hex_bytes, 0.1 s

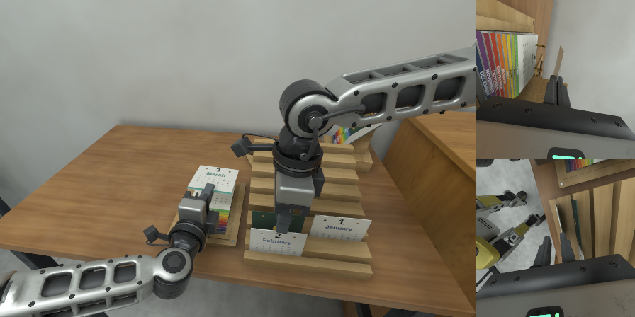R 79 323 247, -4 100 -6, 14 6 99, 18. L -69 376 376, 18 8 98, 3 -100 8, 1. Base. Head -21 37. Camera 476, 0 60 80, 100 0 0

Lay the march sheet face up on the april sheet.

7FE82A8517ED7F07FAD5A80F7C48228098217EEFF1800800800800800
